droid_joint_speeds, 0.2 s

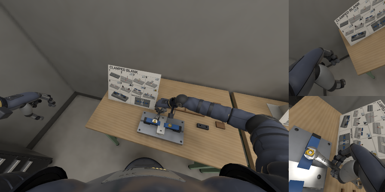R joints 45 44 -79 96 59 -38 -6, 482 -120 100, 0 -3 -100, 53 85 -2, 13, tips 15 30 124, 24 59 126, 7 58 126, -10 43 56, -22 42 51. L joints 99 116 -98 132 83 -55 8, 352 430 364, 0 0 -100, -98 18 0, 49, tips 15 -15 124, 24 -78 125, 6 -79 125, -10 -40 66, -21 -39 60. Torso joints 929. Base. Camera 125 0 772, 59 -1 -80, -1 -100 0

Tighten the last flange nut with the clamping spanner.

[-0.30, 0.12, 0.23, 0.26, -0.76, -0.10, 0.94, 1.00, 0.000, 0.000, 0.000, 0.000, 0.000, 0.000, 0.000, 0.000, 0.000, 0.000, 0.000, 0.000, 0.000, 0.000, 0.000, 0.00, 0.00, 0.00, 0.00, 0.00, 0.00, 0.00, 0.49, 0.000, 0.000, 0.000, 0.000, 0.000, 0.000, 0.000, 0.000, 0.000, 0.000, 0.000, 0.000, 0.000, 0.000, 0.000, 0.000, 0.000, 0.000, 0.00]
